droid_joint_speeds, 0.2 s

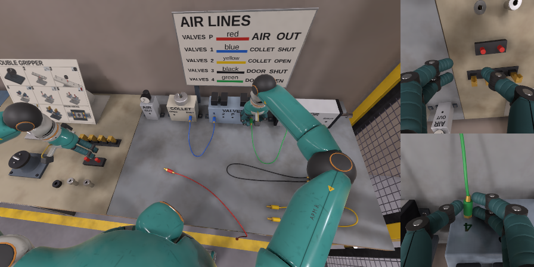R joints 79 53 -65 69 -97 82 119, 593 -273 56, 13 2 -99, -6 100 1, 12, tips 0 -14 145, 12 14 146, -12 15 146. L joints 76 96 -57 128 -78 85 132, 349 320 161, 10 -1 -100, 16 99 0, 40, tips 0 29 145, 12 -28 147, -12 -28 146. Torso joints 487. Base. Camera 106 -171 732, 51 14 -85, 13 -99 -8

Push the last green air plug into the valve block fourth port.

[0.00, 0.00, 0.00, 0.00, 0.00, 0.00, 0.00, 0.81, 0.000, -0.008, 0.000, 0.000, 0.008, 0.000, 0.000, 0.005, 0.000, 0.00, 0.00, 0.00, 0.00, 0.00, 0.00, 0.00, 0.69, 0.000, 0.000, 0.000, 0.000, 0.000, 0.000, 0.000, 0.000, 0.000, 0.000, 0.000, 0.000, 0.00]
